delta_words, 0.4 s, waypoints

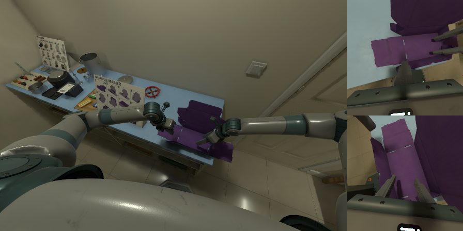R 182 712 315, -40 91 15, 70 20 69, 66. L -13 653 340, 32 94 8, 88 -27 -39, 0. Base. Head 12 54. Camera 764, 0 81 59, 100 0 0

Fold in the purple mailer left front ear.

R left 16 down 23 away 12 tipaway 10 ccw 23 tipright 5 L left 70 down 34 near 49 tipnear 14 cw 2 tipright 5 E499500
